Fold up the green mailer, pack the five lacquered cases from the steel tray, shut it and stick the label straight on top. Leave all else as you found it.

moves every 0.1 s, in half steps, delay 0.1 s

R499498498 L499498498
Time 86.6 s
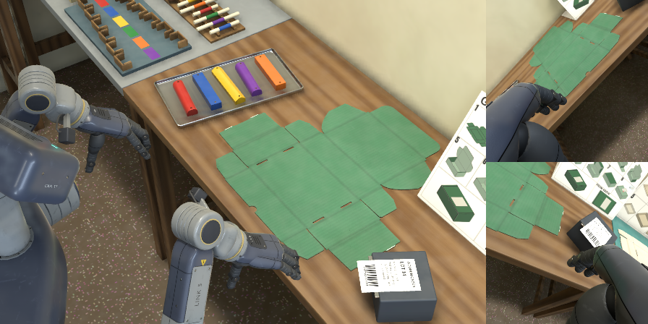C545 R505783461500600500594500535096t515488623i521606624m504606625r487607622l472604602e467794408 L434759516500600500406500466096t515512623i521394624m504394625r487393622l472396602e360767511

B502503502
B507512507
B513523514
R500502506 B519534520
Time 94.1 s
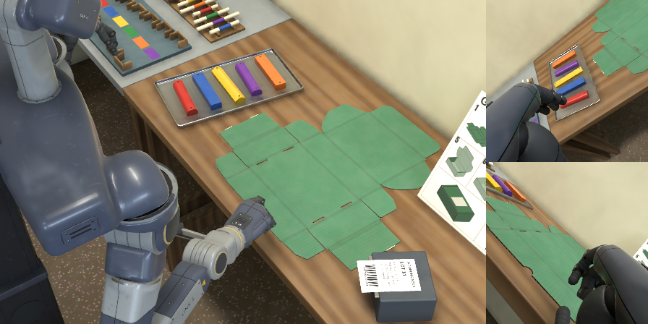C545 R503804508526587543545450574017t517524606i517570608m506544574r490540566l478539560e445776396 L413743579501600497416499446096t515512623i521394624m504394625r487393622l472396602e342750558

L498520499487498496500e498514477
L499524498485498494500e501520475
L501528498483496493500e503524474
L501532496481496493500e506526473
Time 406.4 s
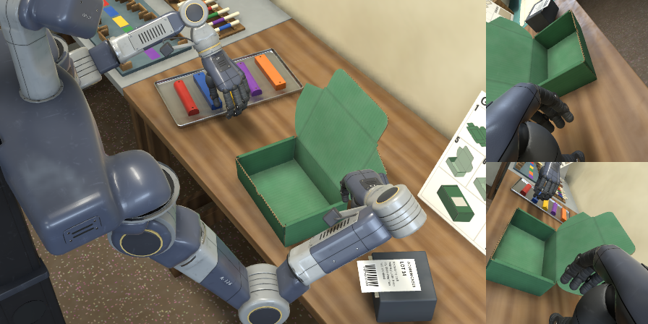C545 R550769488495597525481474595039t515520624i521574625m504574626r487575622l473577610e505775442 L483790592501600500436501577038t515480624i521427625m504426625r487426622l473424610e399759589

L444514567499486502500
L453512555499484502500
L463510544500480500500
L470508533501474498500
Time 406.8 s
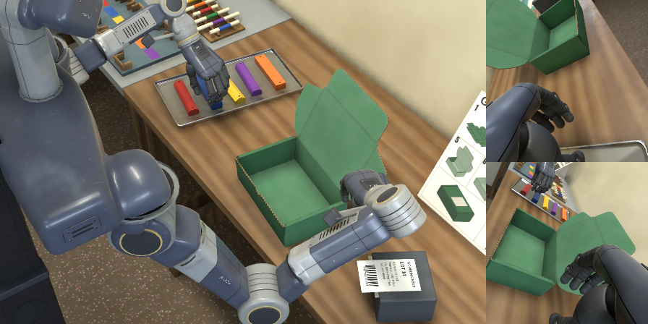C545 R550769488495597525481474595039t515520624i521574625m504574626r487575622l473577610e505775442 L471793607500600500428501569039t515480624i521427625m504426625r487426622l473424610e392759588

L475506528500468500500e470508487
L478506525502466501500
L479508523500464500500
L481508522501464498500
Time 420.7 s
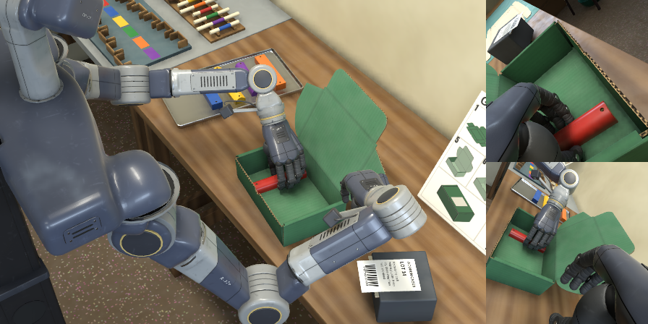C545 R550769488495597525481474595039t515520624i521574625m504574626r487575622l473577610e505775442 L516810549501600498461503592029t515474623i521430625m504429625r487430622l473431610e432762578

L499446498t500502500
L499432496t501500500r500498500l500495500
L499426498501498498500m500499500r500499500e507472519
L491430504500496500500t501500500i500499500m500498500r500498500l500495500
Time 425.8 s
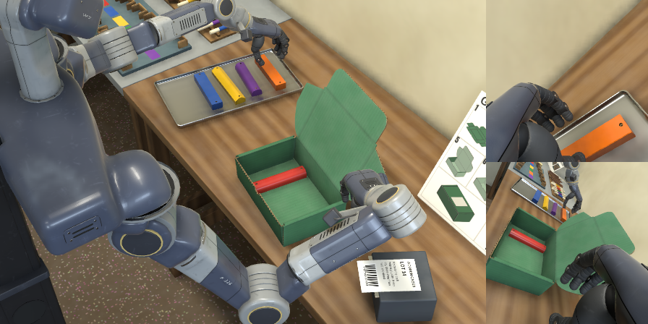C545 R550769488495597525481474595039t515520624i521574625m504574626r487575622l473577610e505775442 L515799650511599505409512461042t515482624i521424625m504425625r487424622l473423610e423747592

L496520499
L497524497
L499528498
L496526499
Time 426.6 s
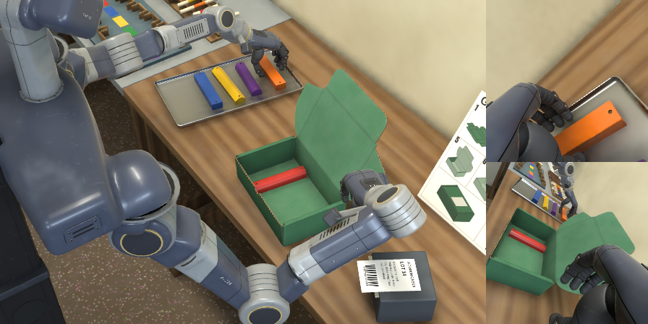C545 R550769488495597525481474595039t515520624i521574625m504574626r487575622l473577610e505775442 L515809651511599505409512461042t515482624i521424625m504425625r487424622l473423610e426750590

hold
Lt500496500i500503500m500504500r500505500l500502500
Lt500495500i500504500
L499498498i500504500m500504500l500503500
Li500501500m499500500l500503500
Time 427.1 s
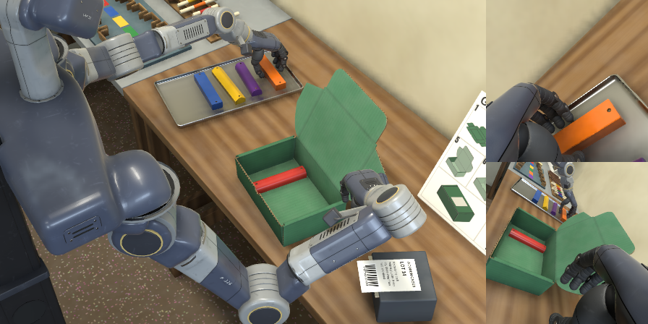C545 R550769488495597525481474595039t515520624i521574625m504574626r487575622l473577610e505775442 L515809651511599505409512461037t515479624i521427625m504428625r487428622l473424610e426750589

Lt500491498i500504499m500502499
Lt501483496i500508498m500504499
Lt501483496i500509498m501505499r500503500l499504500
Lt501484496i500509498m500505499r500504500l499505500
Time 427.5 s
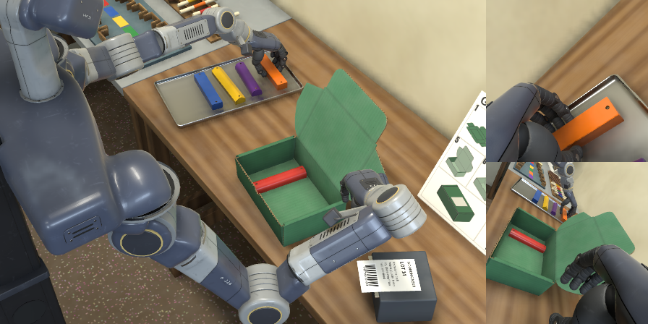C545 R550769488495597525481474595039t515520624i521574625m504574626r487575622l473577610e505775442 L515809651511599505409512461027t515472623i521430625m504430624r487429622l473427610e426750589

Lt501484496i499510498m500505499r500504499
Lt501483495i499511498m500507499r501504499l500503499
Lt501482495i499512498r501504499l500502499
Lm500507498l500502500
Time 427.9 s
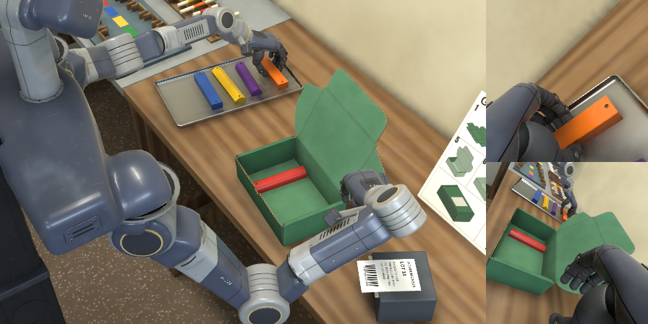C545 R550769488495597525481474595039t515520624i521574625m504574626r487575622l473577610e505775442 L515809651511599505409512461025t516471623i521431625m504431625r487431622l472432609e426750589

Lt501481494i500512497r500503499
hold
hold
L497494497
L497490497
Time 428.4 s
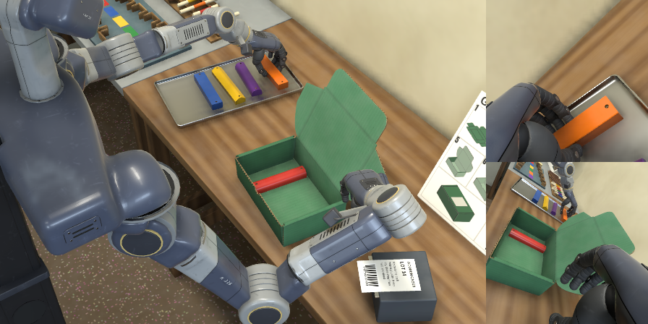C545 R550769488495597525481474595039t515520624i521574625m504574626r487575622l473577610e505775442 L515809651511599505409512461025t516472624i521432625m504432625r487432622l472434609e426750589

L499488498
L499484498
L499480498
L497480497
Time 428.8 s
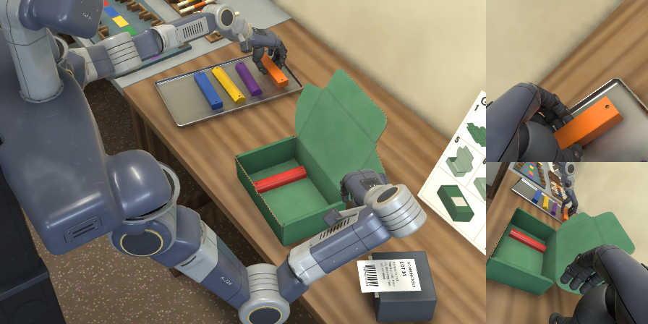C545 R550769488495597525481474595039t515520624i521574625m504574626r487575622l473577610e505775442 L515806651511599505409512461025t516472624i521432625m504432625r487432622l472434609e425750590

L499478498
L499476498e498486508
L499478498
L497482497
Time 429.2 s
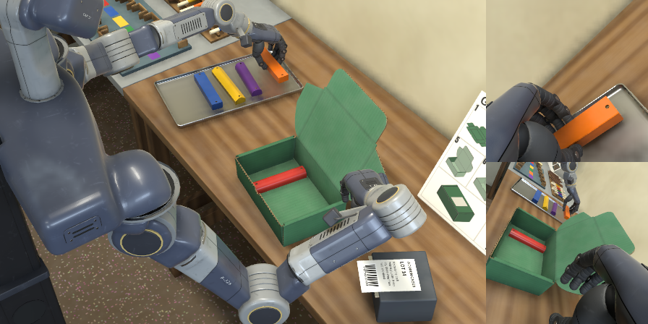C545 R550769488495597525481474595039t515520624i521574625m504574626r487575622l473577610e505775442 L515802651511599505409512461025t516472624i521432625m504432625r487432622l472434609e424748591

L497490497
L499494498
hold
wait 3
L491494487
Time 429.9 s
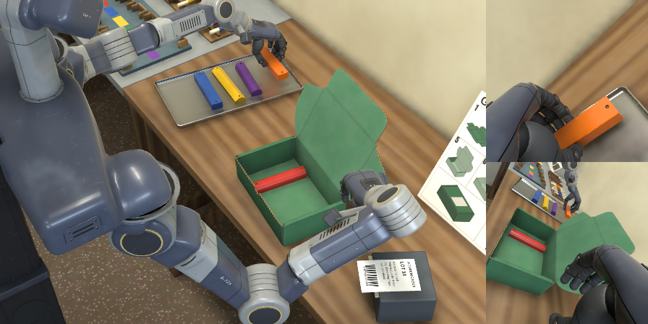C545 R550769488495597525481474595039t515520624i521574625m504574626r487575622l473577610e505775442 L514801651511599505409512461025t516472624i521432625m504432625r487432622l472434609e423747592

L483490472t500480493r500501500
L472488459
L467484447
L466482436
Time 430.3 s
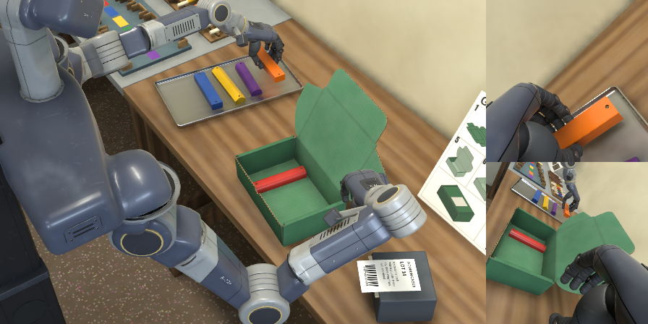C545 R550769488495597525481474595039t515520624i521574625m504574626r487575622l473577610e505775442 L511799646511599505409512461025t516471624i521432625m504432625r487432622l472434609e415751592

L466482430500502500500e440524491
L468482429e445520489
L471482427500500500500e454520485
L471482425e461522483
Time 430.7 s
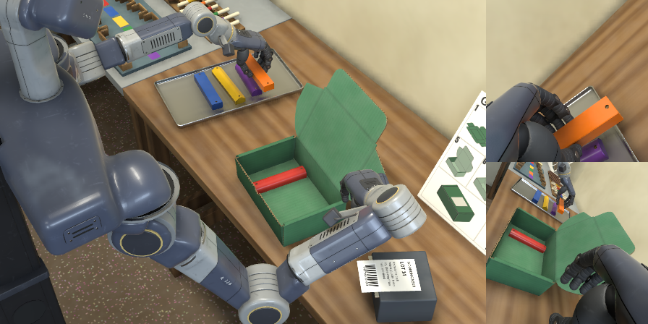C545 R550769488495597525481474595039t515520624i521574625m504574626r487575622l473577610e505775442 L504795632512599506409513461025t516471623i521432625m504432625r487432622l472434609e401756591

L474480424e466522482
L477480421e474520482
L481480420e480518482
L487484420498500499500e486518484
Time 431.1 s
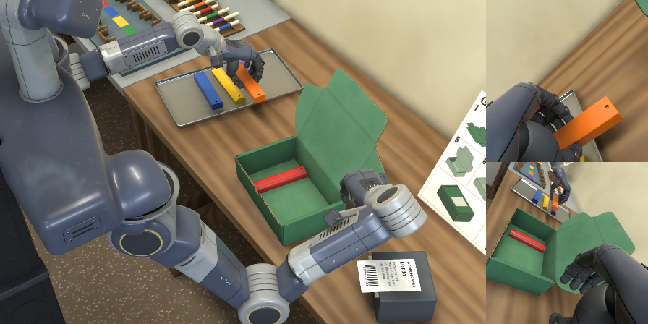C545 R550769488495597525481474595039t515520624i521574625m504574626r487575622l473577610e505775442 L498791616512599506409513461025t516471623i521432625m504432625r487432622l472434609e393762586

L491486421
L501490423
L508492427t499481494m501506498
L516496428
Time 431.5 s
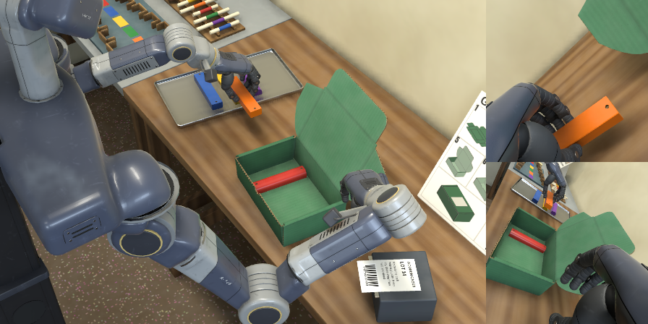C545 R550769488495597525481474595039t515520624i521574625m504574626r487575622l473577610e505775442 L496788599513599505409514460025t516471623i521432625m504432625r487432622l472434609e391766582

L521496427
L524496424e534506497
L526498422e540504499
L530498423e549504497
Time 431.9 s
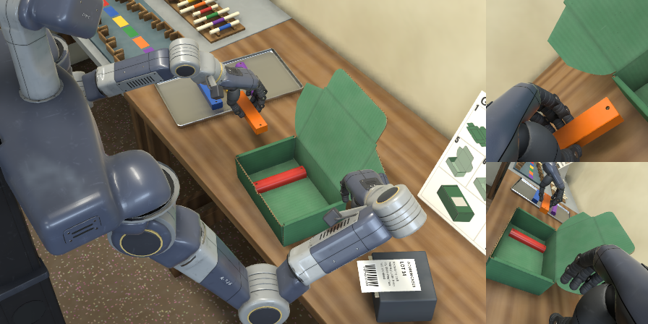C545 R550769488495597525481474595039t515520624i521574625m504574626r487575622l473577610e505775442 L501788583512599505409513461025t515472624i521432625m504432625r487431622l472434609e397769581

L534498424e555504497
L536498425e559502496
L536498425501500498500e562500495
L537498429
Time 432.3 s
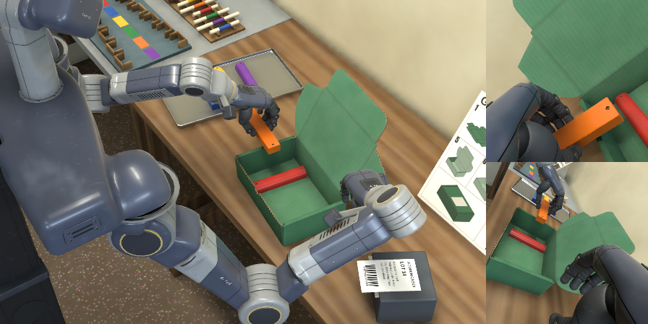C545 R550769488495597525481474595039t515520624i521574625m504574626r487575622l473577610e505775442 L507788568512599505409513461025t515472624i521432625m504432625r487431622l472434609e409769579

L538500432501500498500
L540502432501500496500
L540504432t501480494
L538506432503500497500e562490480
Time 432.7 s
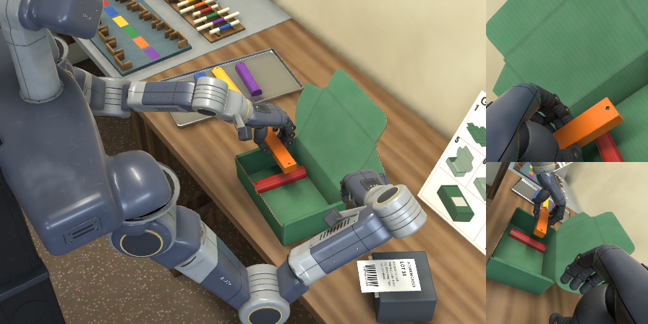C545 R550769488495597525481474595039t515520624i521574625m504574626r487575622l473577610e505775442 L517788551514599506409515460025t515472624i521432625m504432625r487431622l472434609e422769576

L537506434e560486478
L536504439501500496500e553490475
L531506449e544492475
L523506461
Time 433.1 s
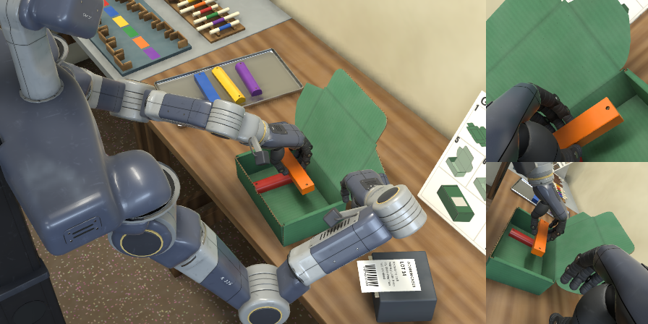C545 R550769488495597525481474595039t515520624i521574625m504574626r487575622l473577610e505775442 L525789536516599507410517461025t515472624i521432625m504432625r487431622l472434609e435767571

L516502473501500498500
L506500485
hold
hold
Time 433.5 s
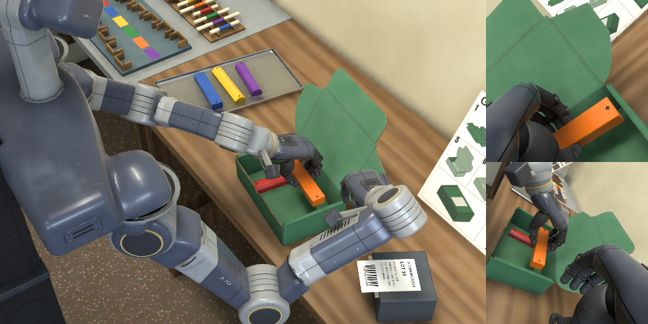C545 R550769488495597525481474595039t515520624i521574625m504574626r487575622l473577610e505775442 L529790530516598508410518460025t515472624i521432625m504432625r487431622l472434609e440766567

hold
hold
Lt502480493
L498500501
hold
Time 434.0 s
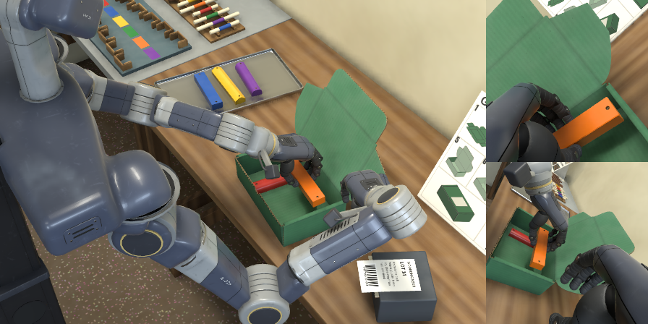C545 R550769488495597525481474595039t515520624i521574625m504574626r487575622l473577610e505775442 L529790530517598508410518461025t515471624i521432625m504432625r487431622l472434609e440766567

hold
hold
L498506501
L499514502
L501522502
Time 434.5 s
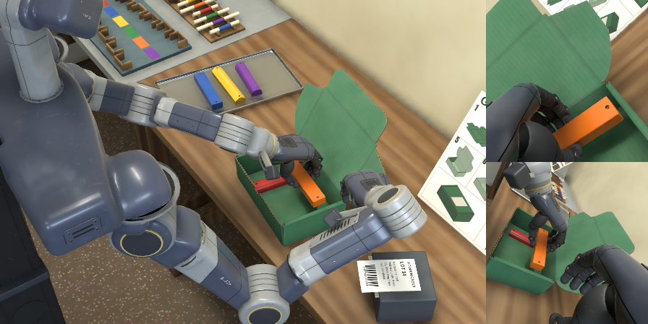C545 R550769488495597525481474595039t515520624i521574625m504574626r487575622l473577610e505775442 L529791530516598508410518461025t515471624i521432625m504432625r487431622l472434609e440767567

L503526503
L503532503
L501536502
L501538504e490508499
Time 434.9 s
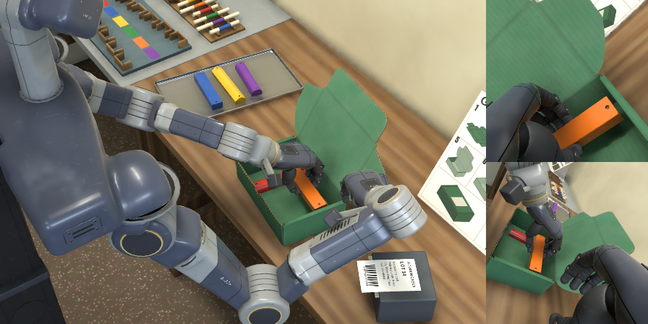C545 R550769488495597525481474595039t515520624i521574625m504574626r487575622l473577610e505775442 L530798530516598508410518461025t515471624i521432625m504432625r487431622l472434609e438769566

L501536504e492506500
L499534502e492506498
L500528500
L499522502
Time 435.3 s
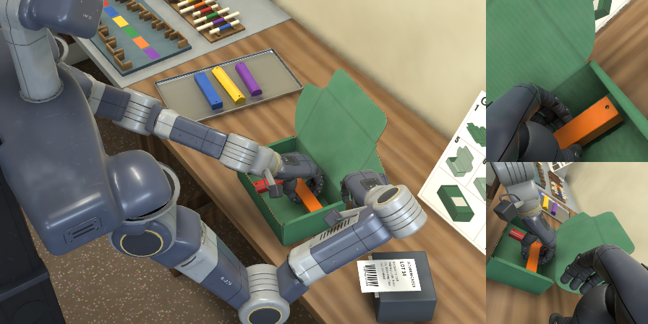C545 R550769488495597525481474595039t515520624i521574625m504574626r487575622l473577610e505775442 L531806531516598508410518461025t515471624i521432625m504432625r487431622l472434609e436770565

L498516499
hold
Lt501485496i500509498m500505499r500501500
L496502499t500495499i500503500m500502500
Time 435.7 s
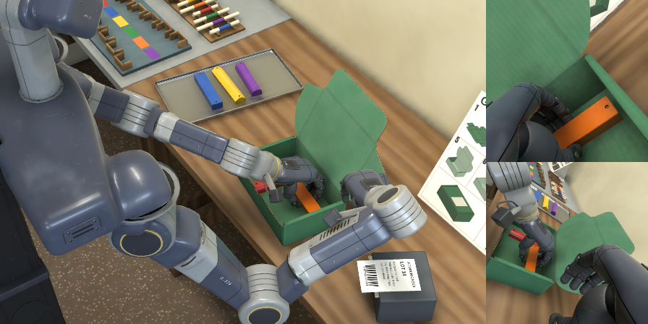C545 R550769488495597525481474595039t515520624i521574625m504574626r487575622l473577610e505775442 L531809531517598508410518461025t515471623i521432625m504432625r487431622l472434609e435771565

Lt500501500i500499500m500499500r500499500l500499500
Lt500502500i500498500m500498500r500498500l500497500
L494500498t500503500i500498499m500498499r500497500l500496500
Li500499500
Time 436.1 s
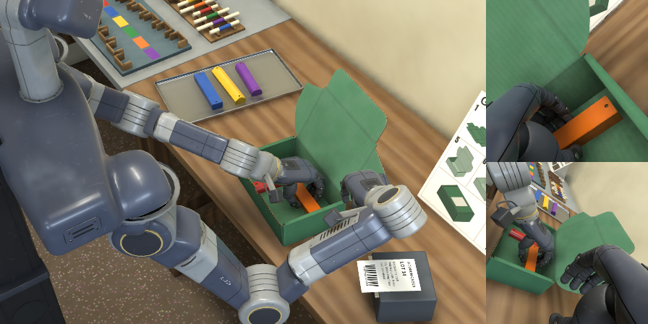C545 R550769488495597525481474595039t515520624i521574625m504574626r487575622l473577610e505775442 L531809531517598508410518461029t515473623i521429625m504429625r487429622l472432609e435771565

Lm500499500
Lt500502500
Lt500503500
Li500501500m500501500
L498486499
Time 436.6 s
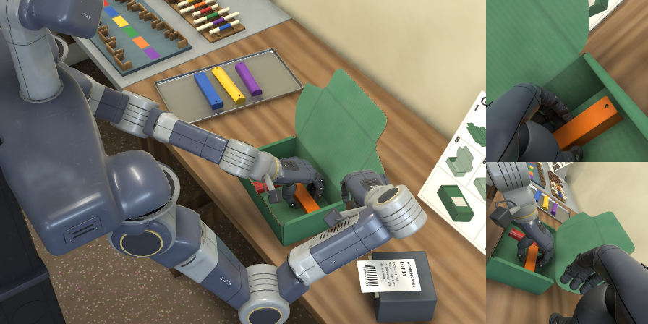C545 R550769488495597525481474595039t515520624i521574625m504574626r487575622l473577610e505775442 L531809531516598508410518461031t515474623i521428625m504428625r487428622l472430609e435772565

L498468499
L498446499t500500501
L496432499t500501501l500495500
L494432500t500501501r500500499e519476514
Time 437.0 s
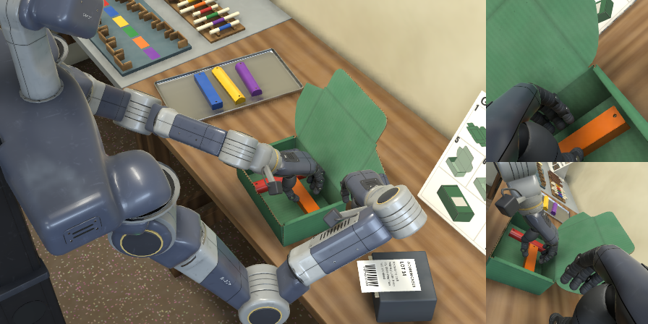C545 R550769488495597525481474595039t515520624i521574625m504574626r487575622l473577610e505775442 L531801531517598508410518461032t515476624i521429625m504429625r487428622l472430609e436770565

L488442505t500503500i500498500m500498500r500499499l500495500e514478516
L477460523e490492520
L463476544499500502500t500504500i500496500m500496500r500497500l500497500e464504525
L449486564e439512533
